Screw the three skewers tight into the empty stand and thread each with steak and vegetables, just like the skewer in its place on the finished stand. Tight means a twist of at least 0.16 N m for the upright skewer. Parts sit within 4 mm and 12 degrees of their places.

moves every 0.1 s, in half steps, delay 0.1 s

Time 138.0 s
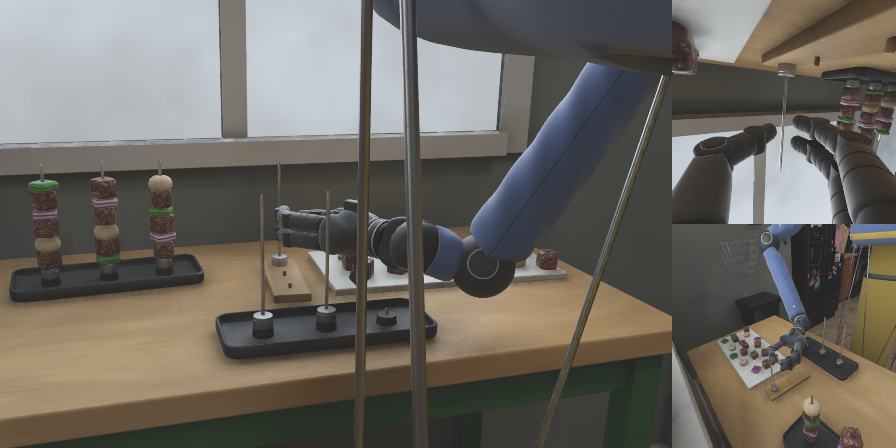C515 R485576543431505572428500431018t500479676i515520678m485520678e611489500

R479496518i500499500e512520488
R476498525e514522485
R477496527500500500500e510520486
R480496522e502512491
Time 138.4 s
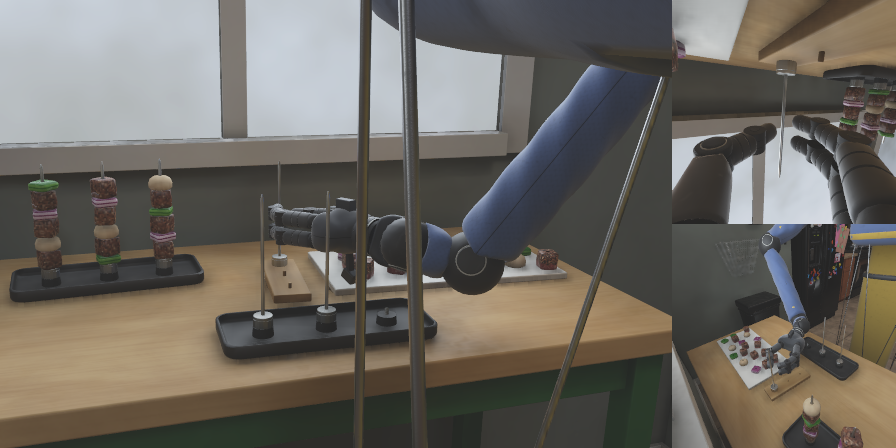C515 R481576548431504573427500431018t500479676i515520678m485520678e614493498

R486498511
R493496505
hold
hold
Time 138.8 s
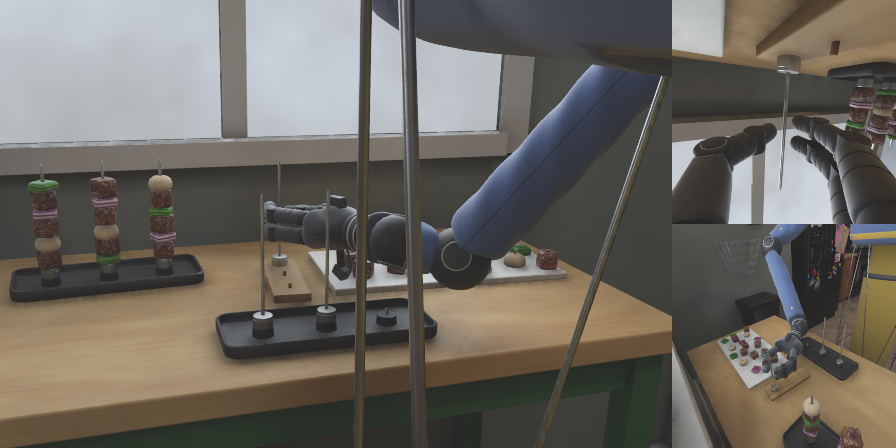C515 R478576551431504573427500431018t500479676i515519678m485520678e613493497

Rt500504500i500496500m500496500
Rt500505500i500495500m500495500
Rt500505500i500495500m500495500
Rt500505500i500495500m500495500
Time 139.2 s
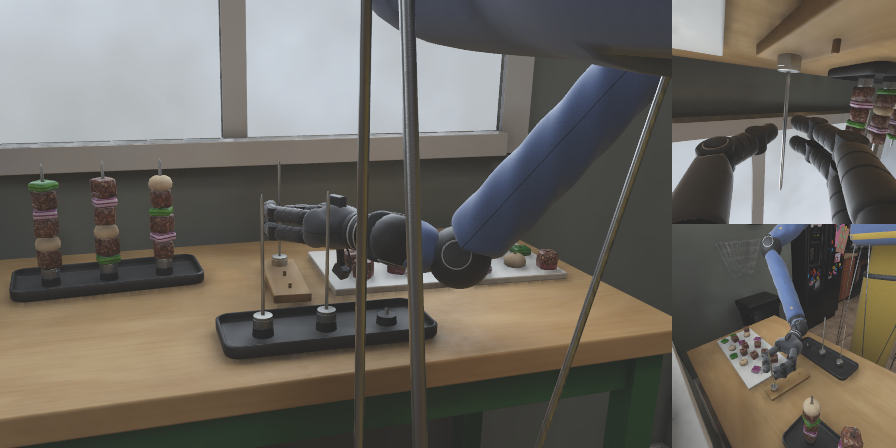C515 R478576551431505573427500431009t500483676i515515678m485516678e613493497

Rt500505500i500495500m500495500
Rt500505500i500495500m500495500
Rt500505500i500495500m500495500
Rt500501499i500499499m500499499
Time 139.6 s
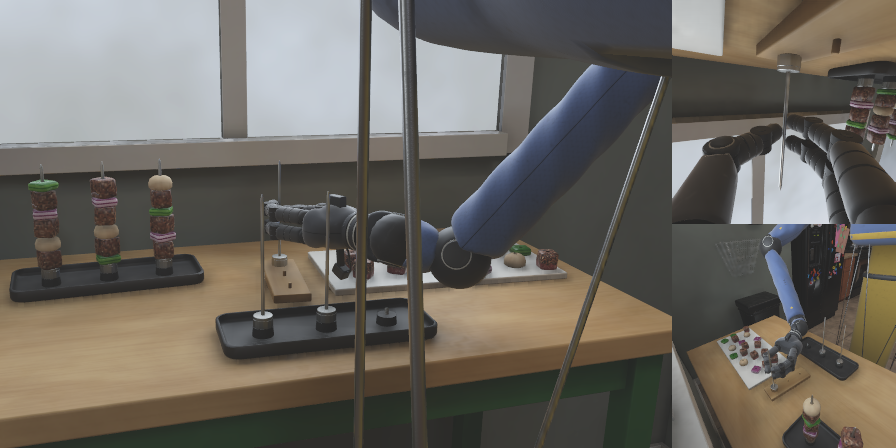C515 R478576551431505572427500431002t500487677i515512679m485512679e613493497

Rt500504498i500497498m500497498
Rt500507496i500495497m500495497
Rt500508496i500493497m500494497
Rt500507497
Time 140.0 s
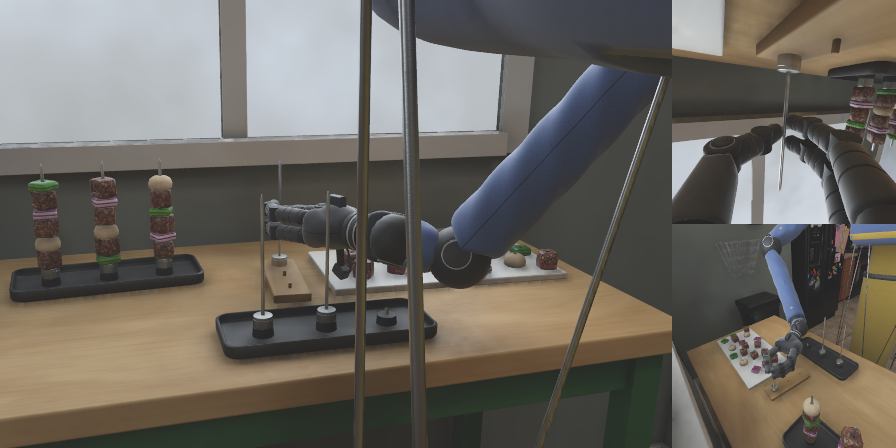C515 R478576551431505572427500431001t500488676i515511678m485511678e613493497

R499496496m500495498
R499494496
hold
R498492498
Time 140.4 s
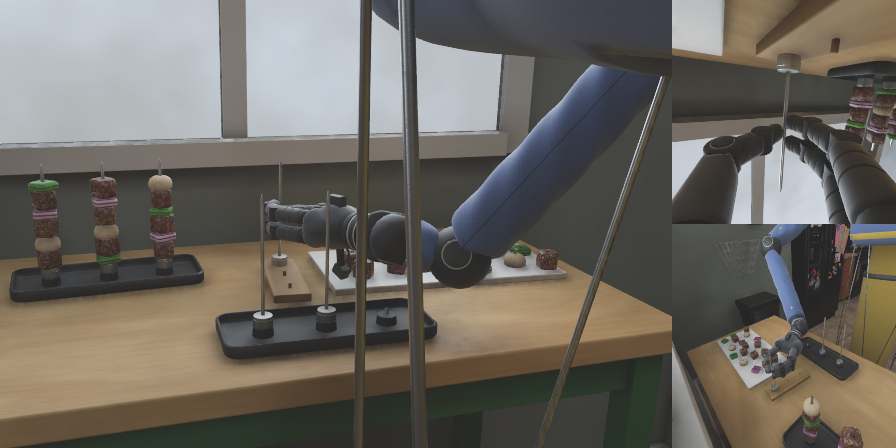C515 R478576551431505572427500431000t500488676i515511678m485511677e613493497

R498492498
R500494498
hold
hold
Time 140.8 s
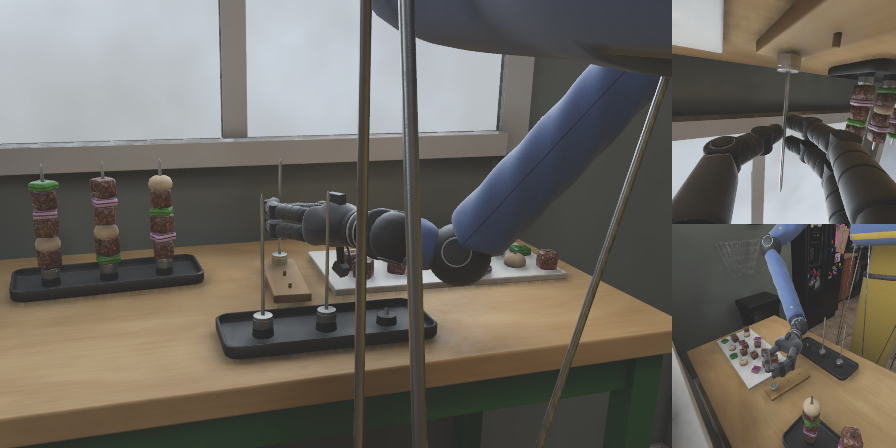C515 R478575551431505573427500431000t500488676i515511678m485511678e614493498

hold
R499484496
R501474494
R509470482
R520474466500498500500e524482508
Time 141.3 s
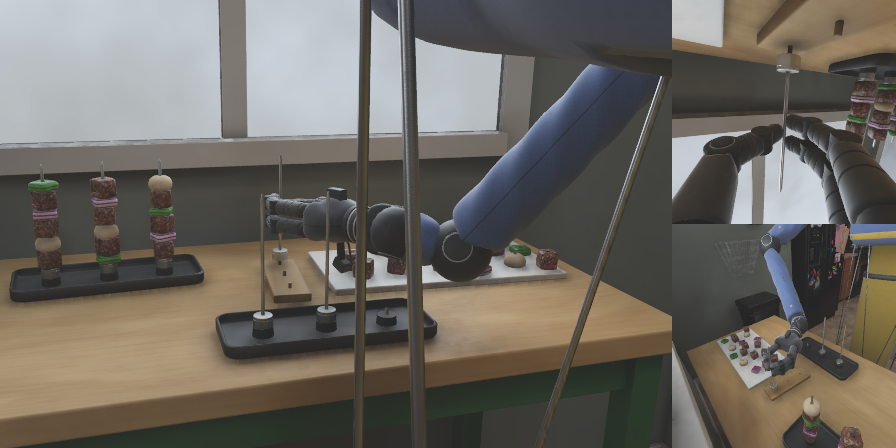C515 R479572550431505573427500431000t500488676i515511678m485511678e616491499

R537480446500494500500e541488502
R548486432500492500500e568512483
R556492420500492500500
R557492416502492502500
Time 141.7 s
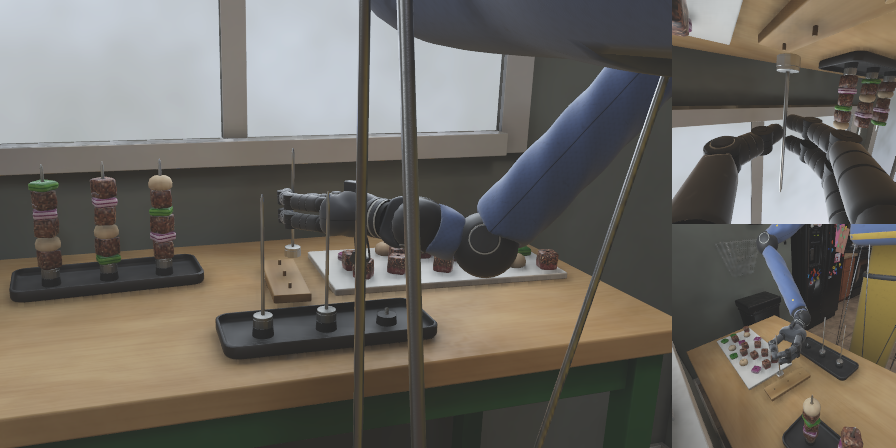C515 R487569538429506570430500429000t500488676i515511678m485511678e629491497

R556494418502492502500e573520466
R558496418500492502500
R560496420500492502500e578518461
R560496420502492502500e579518457
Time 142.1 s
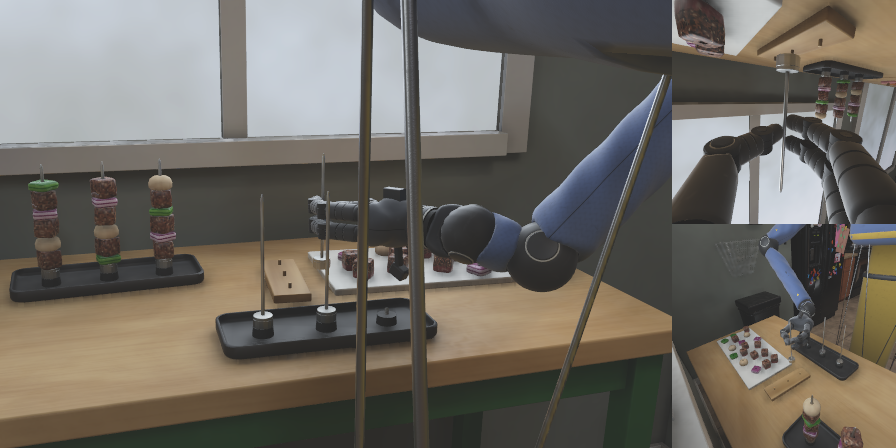C515 R500567520425506566434500425000t500488676i515511678m485511678e646494490

R560496418502492502500e570510462
R558494418502492502500e570506460
R555494423500492500500e573508456
R553494427500494500500e562502464
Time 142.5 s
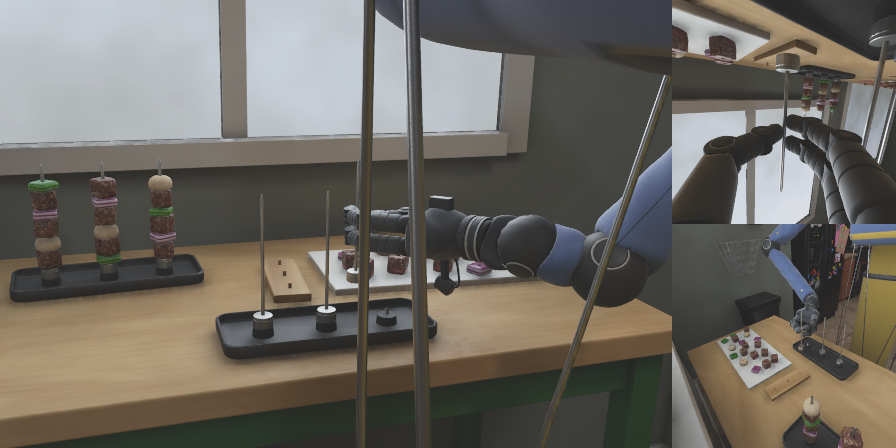C515 R513567502422506562438500422000t500488676i515511678m485511678e661496480

R538502444
R522514465502496502500
R509520484
R503516495
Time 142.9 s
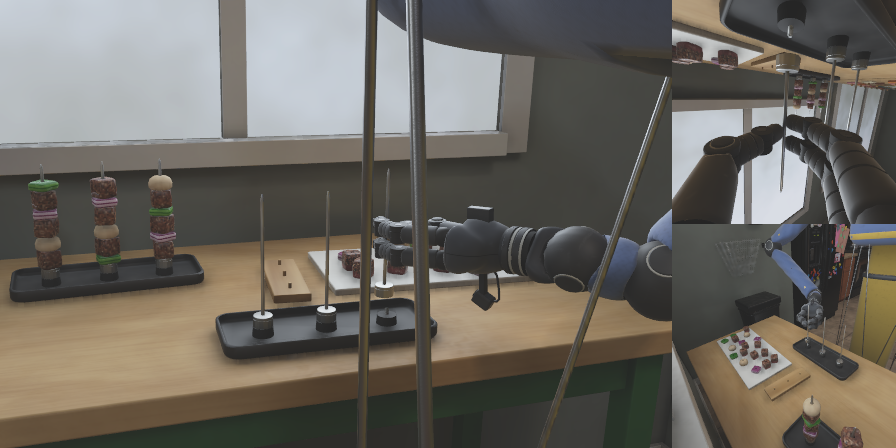C515 R521569492420506560440500420000t500488676i515511678m485511678e666497476

R500508498
R500504498
hold
R500498498
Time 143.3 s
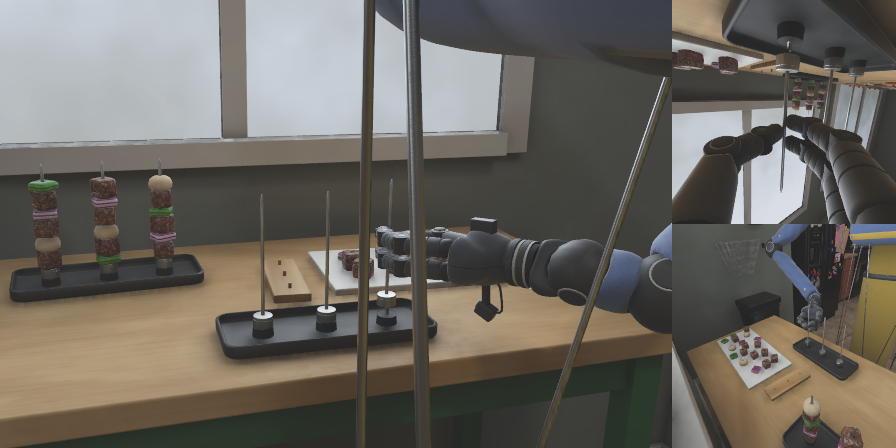C515 R521571492420505560440500420000t500488676i515511678m485511678e666498476

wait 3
R499498496
hold
R501500494
hold
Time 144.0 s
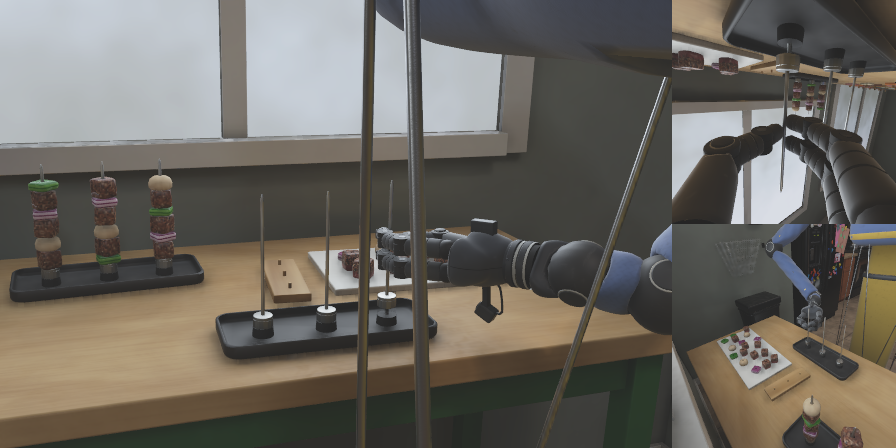C515 R521571492420505560440500420000t500488676i515511678m485511678e666499476

R499500496
R500500498
R500500498
R500500498
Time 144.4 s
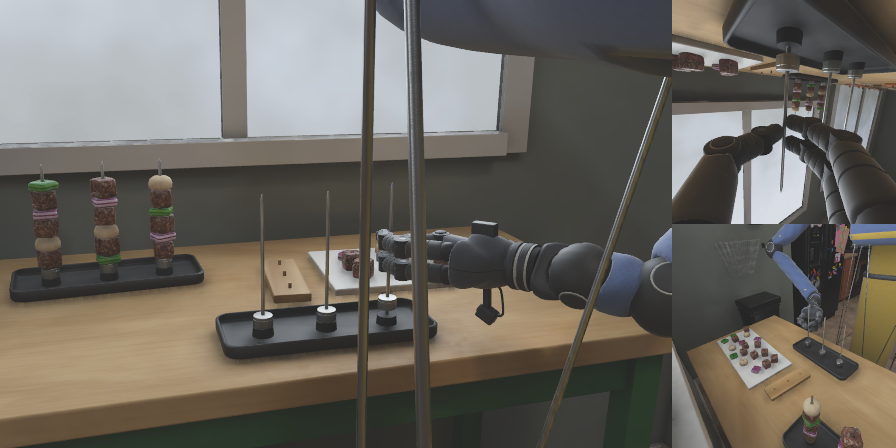C515 R522572492420505560440500420000t500488676i515511678m485511678e666499475

R500502498
hold
hold
hold
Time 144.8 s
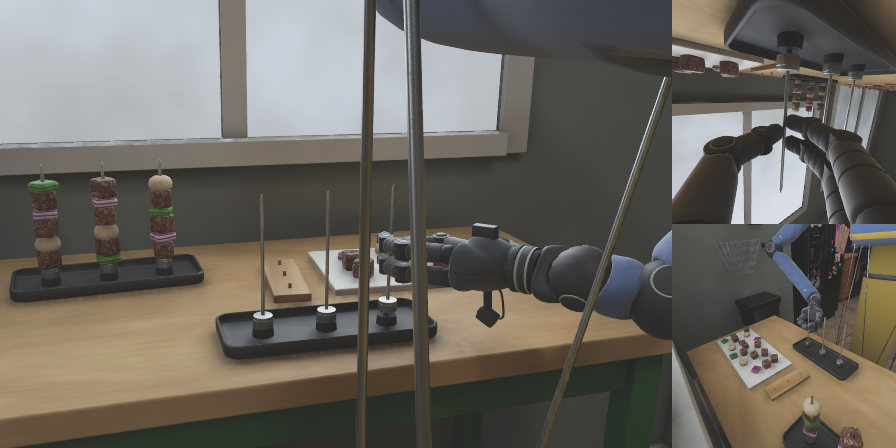C515 R522573492420505560440500420000t500488676i515511678m485511678e666499475

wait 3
R497500496
R497502496
R500502498
R500502498
hold
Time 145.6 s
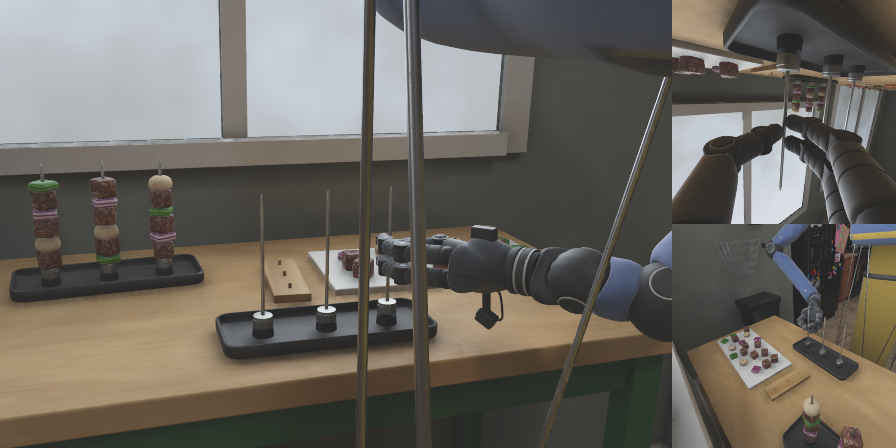C515 R521573492420505560440500420000t500488676i515511678m485511678e665500475

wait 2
Rt500504498i500497499m500498499
Rt500499500i500499500m500499500
Rt500498500i500502500m500502500
Rt500497500i500503500m500503500
Rt500497500i500504500m500504500
Rt500493500i500508500m500508500
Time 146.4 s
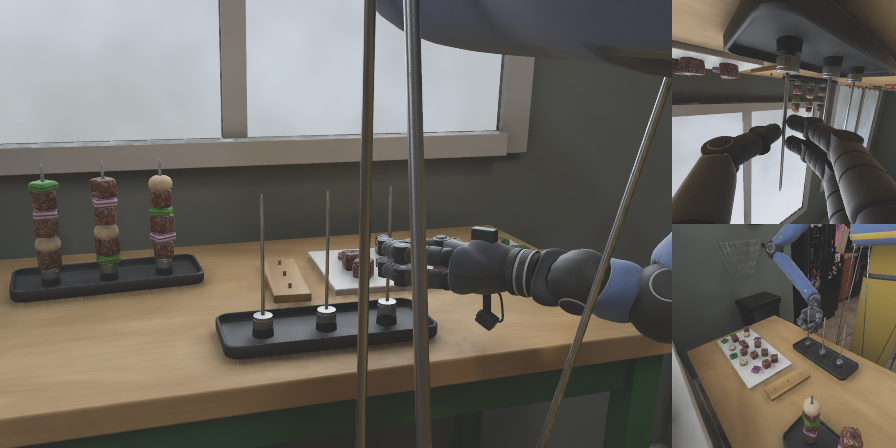C515 R522574492420505560440500420006t500485676i515514678m485513678e665500475

Rt500487500i500514500m500514500
hold
Rt500492500
hold
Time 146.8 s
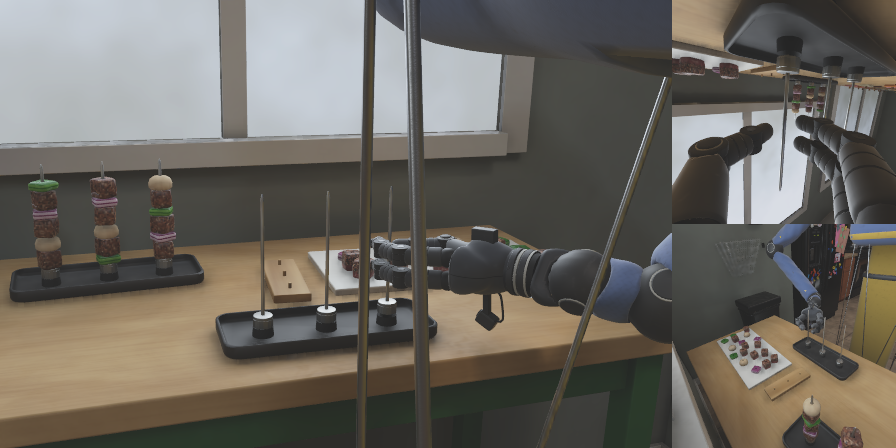C515 R522574492420505560440500420031t500472676i515526678m485526678e665500475

hold
hold
R500496498497496494500
R500496500489488486500e522444532
R500496502486476478500e544414539
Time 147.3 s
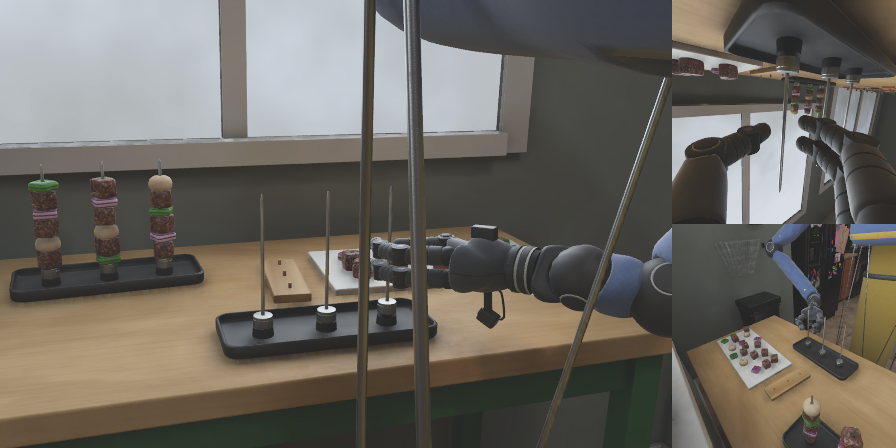C515 R522574492418511556443500418033t500471677i515527678m485527678e667495478

R501500504487464474500e566400528
R503502504487454474500e572400517
R503502504489450474500e563406513
R503504506491450471500e539412523
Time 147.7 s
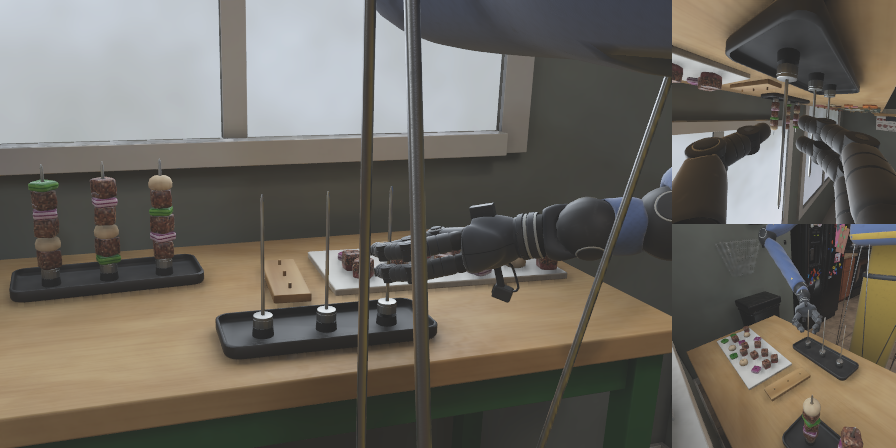C515 R521575492409530529470501405034t500471677i515528678m485527678e680476482

R501504506493450471500
R499504506494450471500
R497504507498450470500
R497504507500450469500
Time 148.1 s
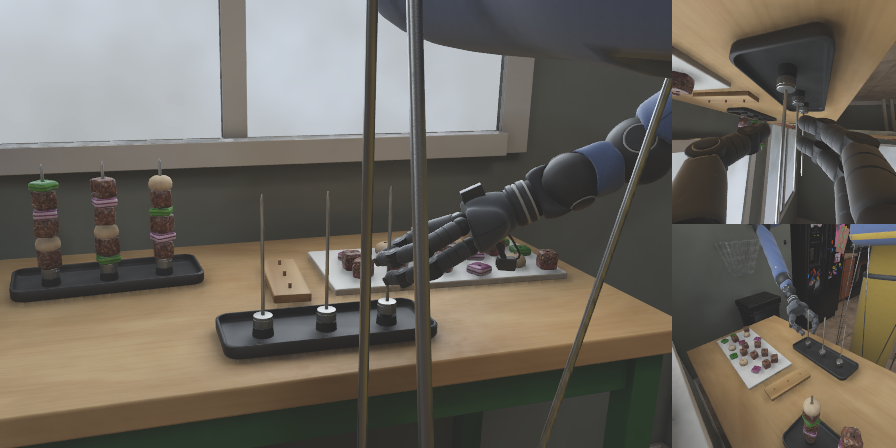C515 R522578493413549496505501400034t500471677i515528678m485527678e678461491

R497504505502450469500e433430565
R494502503505450471500
R494504503509450470500
R494506501511450471500
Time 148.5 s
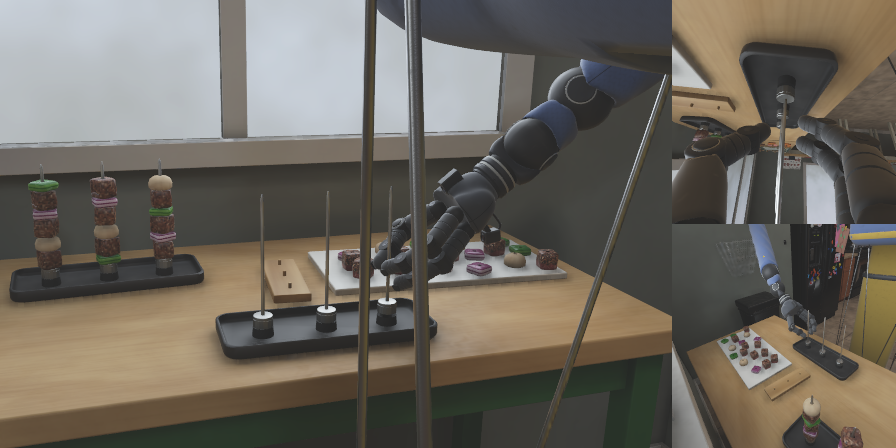C515 R522580493431566471540501408034t500471677i515528678m485527678e663448504

R492504501513450473500
R492506501516444475500e378456553
R492508501518434476500e372474544
R490512500519424480500e370502533
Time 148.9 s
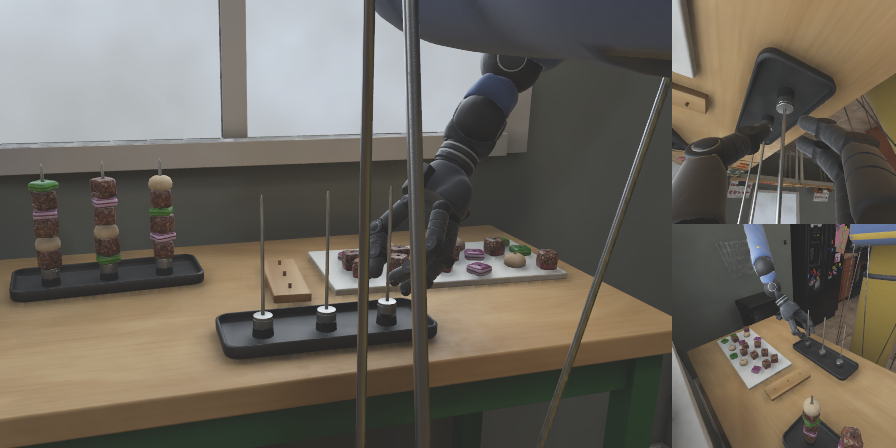C515 R522583494463581455578501438034t500471677i515528678m485527678e639440514

R489516498519412484500e364528521
R489518496518404488500e360542512
R489518494517404493500e351520510
R490518492518404497500e343486509
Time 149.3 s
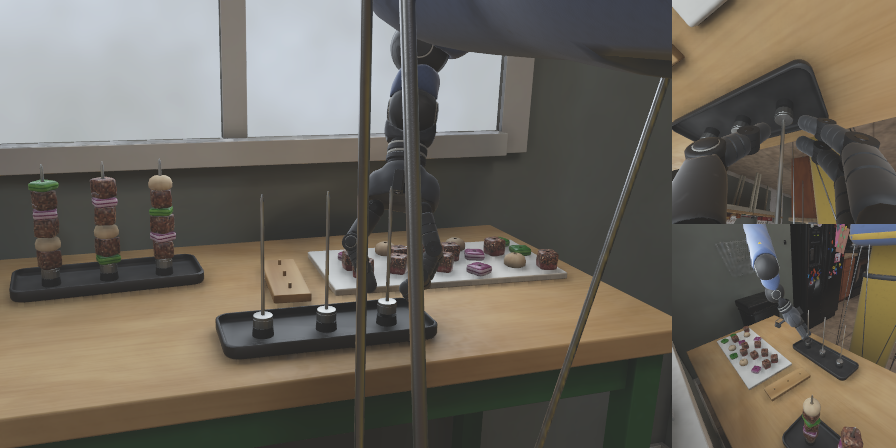C515 R521588494496588452600501494034t500471677i515528678m485527678e612445518

R492518491518402501500e340464506
R493516493516402501500e349462498
R493512493510404500500e376486489
R495508495504416499500t500507500i500493500m500493500e406502485
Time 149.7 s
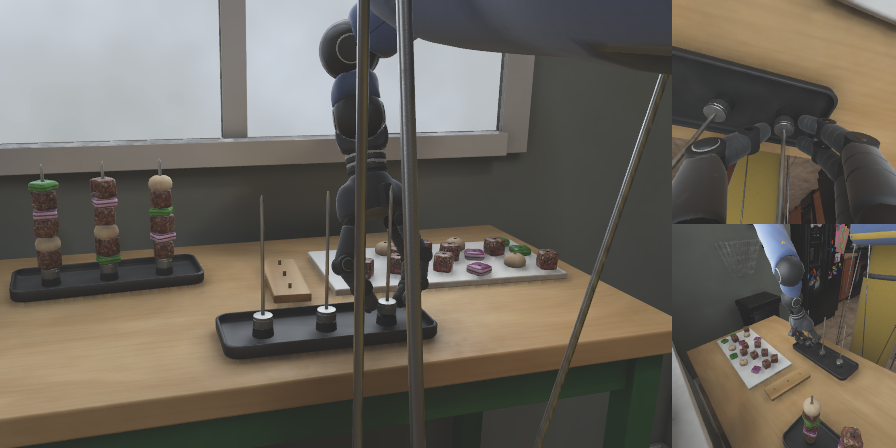C515 R521592493523592469579501561034t500471677i515528678m485527678e583439518

R497506494502436500500t500502500i500499500m500499500
R497502496502462500500t500508498i500494499m500495499
R497498496502486498500t500505500i500495500m500496500
R500498498502510498500t500501500
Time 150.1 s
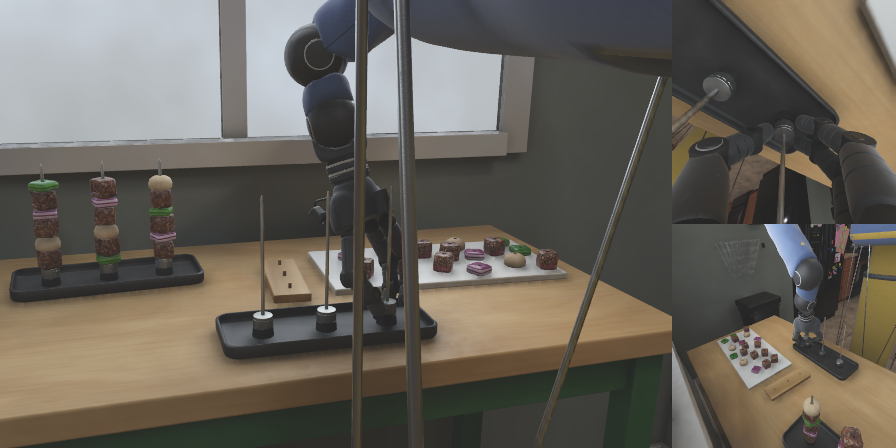C515 R520593493532592479556500583023t500477676i515522678m485523677e573438516

R502498500500532500500t500498501i500496501m500497501
R504498501500558500500i500496500m500496500
R504498501500586500500t500505498i500498499m500498499
R506498499500604500500t500513496i500493497m500493497
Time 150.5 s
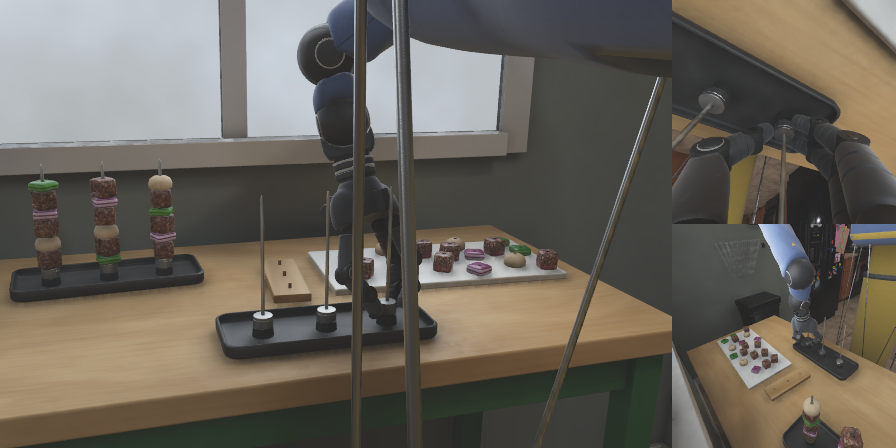C515 R521593494521592468585499552020t500475677i515518678m485519678e588443518

R507498497500610502500t500520493i500488495m500489496
R507498497500612502500t500521492i500484494m500487495
R507498497498612502500t500521492
R507498495498612502500i500484494e652548465
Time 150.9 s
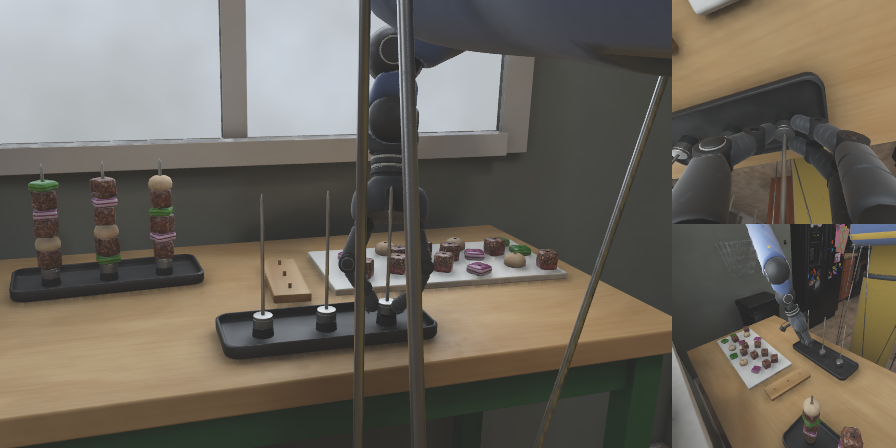C515 R521593494490593464596499472016t500478676i515518677m485516677e621455515

R506498491500612502500e639544458
R506498491500612502500e625546452
R504498489500612502500
R504498489500610502500
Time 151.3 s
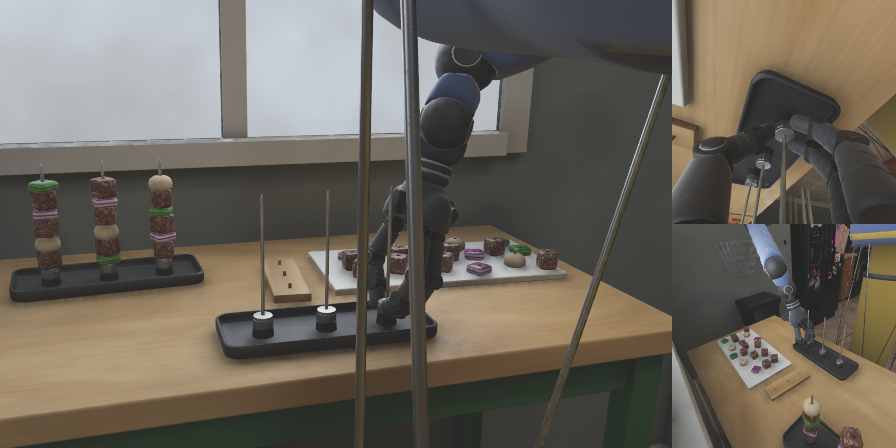C515 R521593493467593483543499410016t500478676i515517677m485516677e647464505

R502498489500606502500
R502498487500602502500e538542466
R500498488500592502500e516540475
R498498488502586502500e496542480
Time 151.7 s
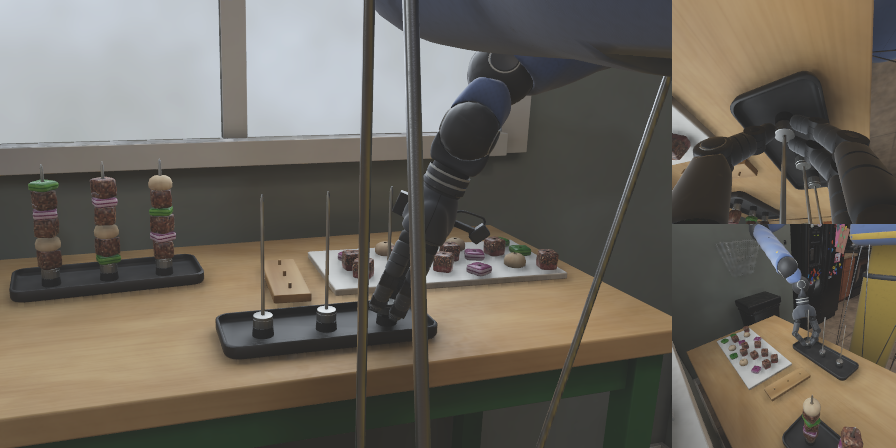C515 R521593493464593511469499405015t500479676i515517677m485517677e654473498

R498498488502578502500e479542486
R496498491502568500500e468540492
R496496491500564500500e458538496
R496496491500562500500
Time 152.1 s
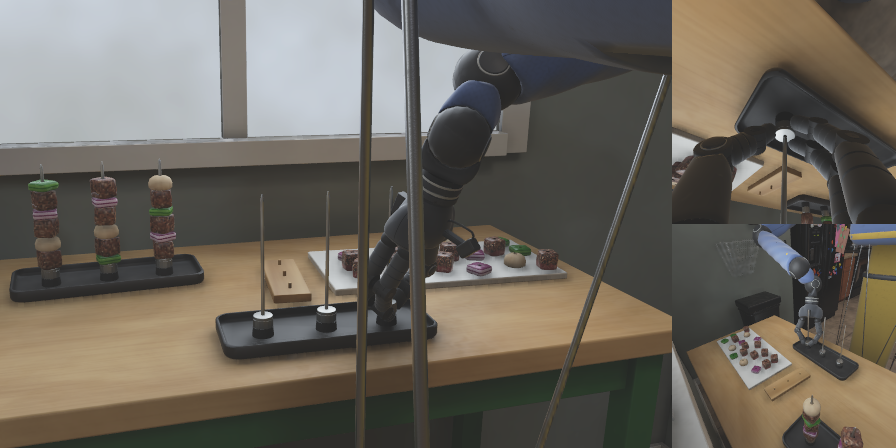C515 R521593493474593528424499434015t500479676i515517677m485517677e648482496

R497498493502558498500m500486495e445554488
R495498493502554498500e438556485
R495496493502552498500
R495498495502552498500t500518492i500486495m500486495
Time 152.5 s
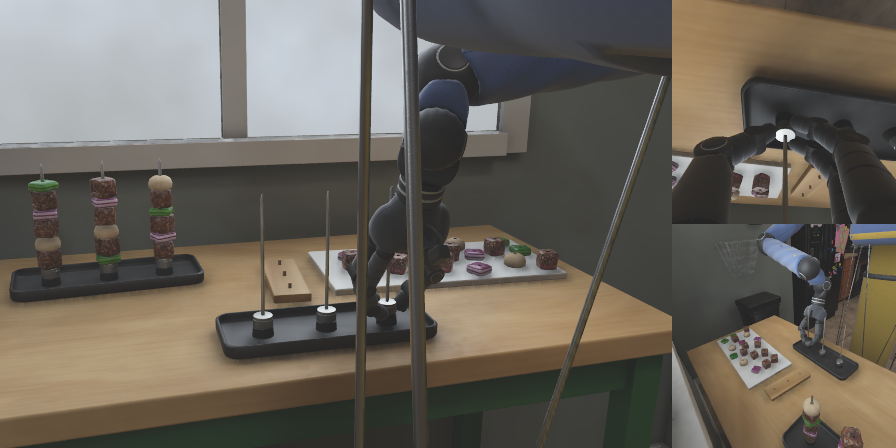C515 R521593492487593535404498471015t500480676i515517677m485518677e636492494

R493498495502548498500t500509497i500493498m500493498e415512512
R493498493502538498500t500499500i500499500m500500499e410466539
R493498495501532496500t500498500i500502500m500502500e407432558
R495498497501524496500t500498500i500503500m500503500e420430552
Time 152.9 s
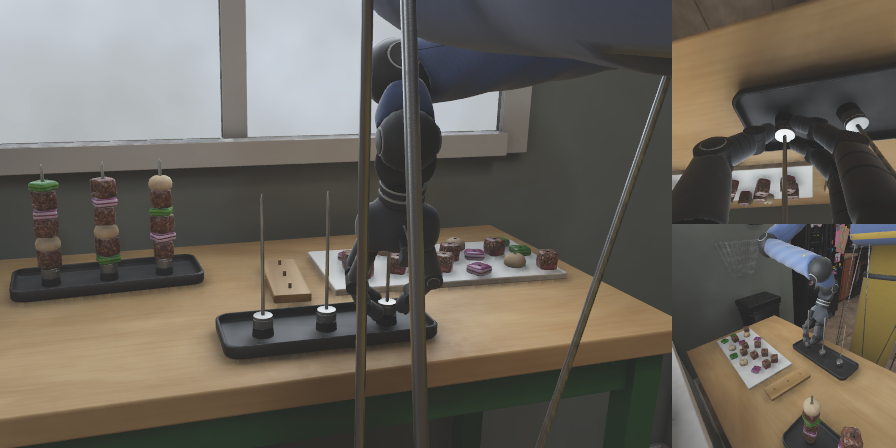C515 R521593492499593538400498501018t500477677i515518677m485519677e618487501

Rt500497500i500505500m500504500e455448533
R500496498500492498500t500495499i500509500m500507500e497468517
R504496497500470498500t500494499e537474511
R504496499500454500500t500496500i500505501m500505501
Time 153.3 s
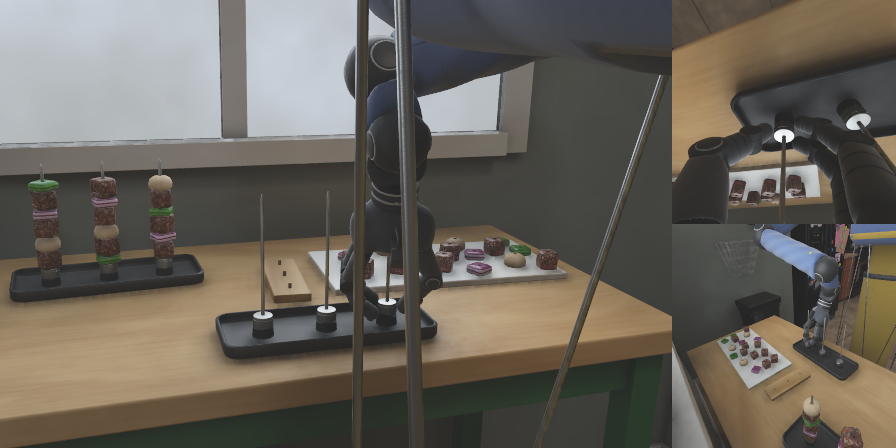C515 R521593492498592538400500495030t500472676i515525677m485525677e615479505

R502498498498448500500t500499501
R502496500498446500500e582464505
R502496498500444502500t500501500
R502496498500442502500
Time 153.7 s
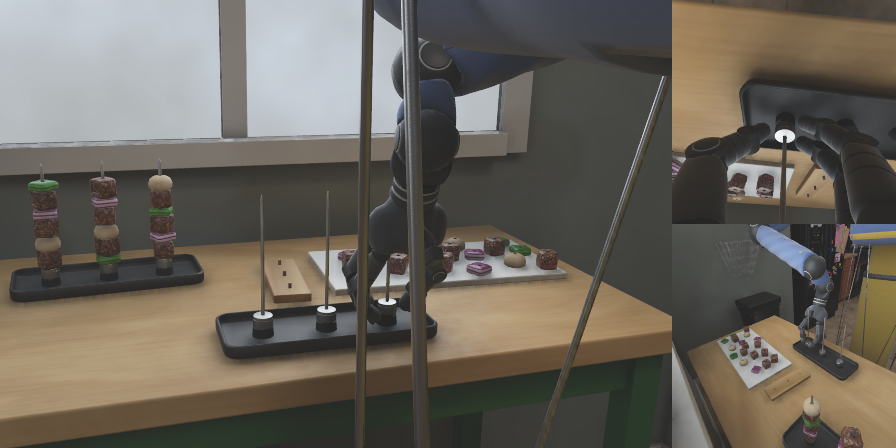C515 R521593492484593534410501457033t500471677i515527678m485527678e630473506

R502496500498440502500e576454502
R500496500498438502500
R500496500498436502500
R502496500498430502500e553458500
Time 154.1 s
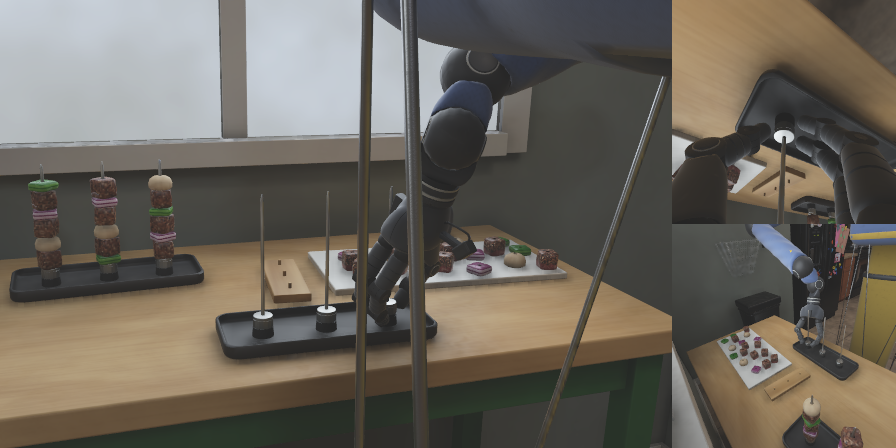C515 R521593492471593523438501421033t500471676i515527678m485527678e641465507

R502496502498422502500
R499494504498416502500e526454507
R499496504498408502500
R497498505498402502500e479454520
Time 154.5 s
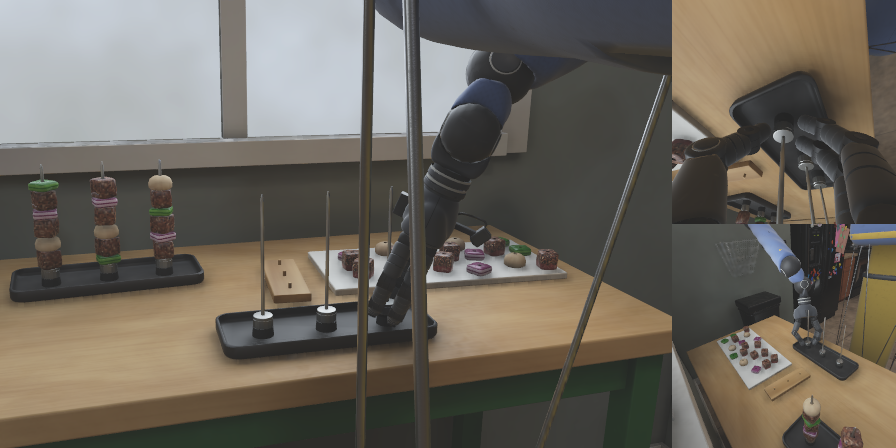C515 R521593493463593502496500400033t500471676i515527678m485527678e646455509

R495496505498396500500
R495494505498390500500e421446535
R494496503498388500500
R493496503500388500500
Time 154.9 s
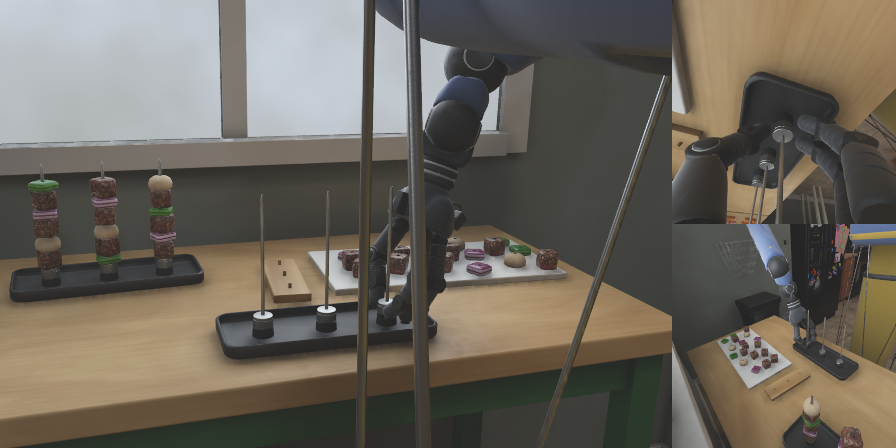C515 R521593493472592473570500428033t500471676i515527678m485527678e630444516

R492494501500390498500e351448528
R492494501500396498500e339446520
R492496500500400498500e335448509
R491496498502400498500e333454497
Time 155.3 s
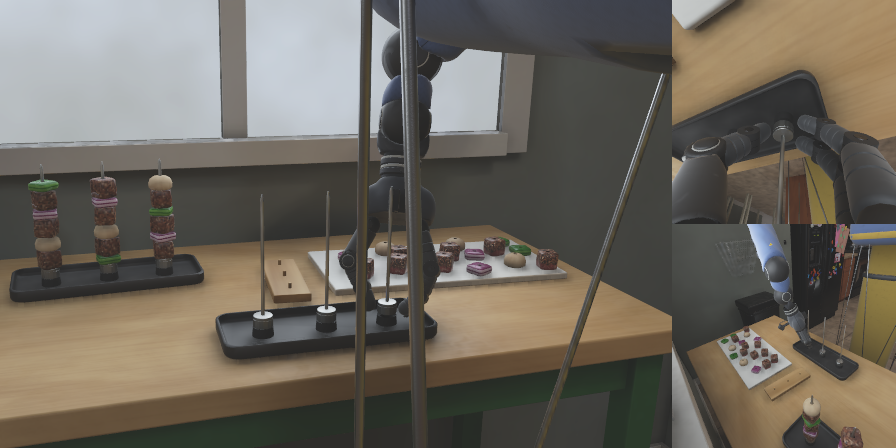C515 R521593494503592462600501508033t500471676i515527678m485527678e599433520

R491496498502400498500e337460486
R493496495502400498500e337460476
R495496493502404498500t500505500i500494500m500494500
R495494495502422498500t500511500m500489500e400488474
